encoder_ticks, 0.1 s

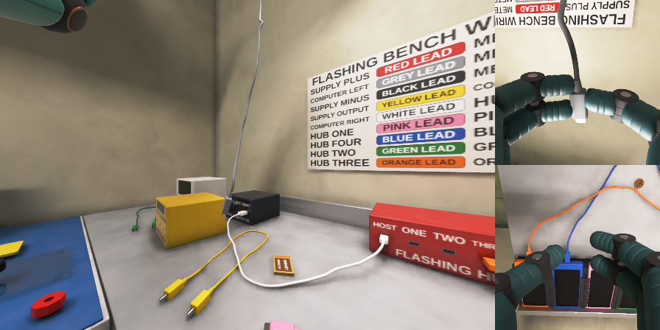R joints 97 124 -55 118 118 -99 -51, 334 -440 231, 0 0 -100, 26 96 0, 22, tips 0 -20 146, 12 19 147, -12 19 146. L joints 132 69 -36 85 -90 75 109, 549 130 638, 75 -60 -26, 62 78 0, 7, tips 0 14 129, 12 -10 130, -12 -11 130. Torso joints 406. Base. Head 22 0. Camera 183 34 187, 93 37 0, 37 -93 0
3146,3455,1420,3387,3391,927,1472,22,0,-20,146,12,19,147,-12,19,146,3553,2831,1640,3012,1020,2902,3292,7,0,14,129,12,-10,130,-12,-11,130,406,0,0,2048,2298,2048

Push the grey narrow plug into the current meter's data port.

3146,3455,1420,3387,3392,927,1472,22,0,-20,146,12,19,147,-12,20,147,3554,2799,1630,2977,1008,2885,3273,0,0,8,126,12,-6,128,-12,-7,128,406,0,0,2048,2296,2048
